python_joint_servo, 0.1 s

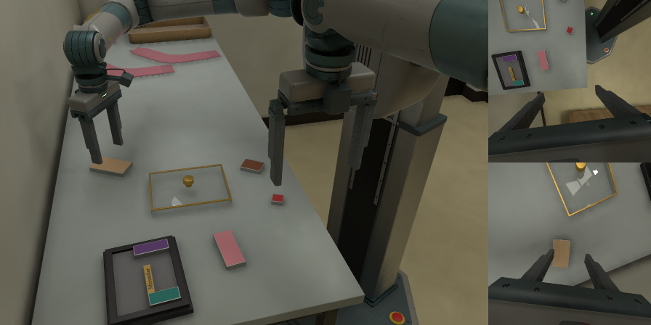R joints 70 59 -75 111 -100 91 -71, 548 -349 882, 0 0 -100, 85 53 0, 78. L joints 109 46 -91 140 -72 88 -16, 386 185 1061, 0 0 -100, -94 34 0, 128. Torso joints 702. Base. Camera 820 553 1465, -50 -64 -58, -79 61 0
right.servo_j([1.223, 1.027, -1.311, 1.939, -1.751, 1.594, -1.247])
right.gripper.move(0.078)
left.servo_j([1.902, 0.796, -1.583, 2.449, -1.253, 1.540, -0.272])
left.gripper.move(0.128)
torso.move(0.702)
base.move(0.000, 0.000, 0.000)

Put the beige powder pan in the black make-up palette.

right.servo_j([1.176, 1.071, -1.324, 1.925, -1.780, 1.537, -1.352])
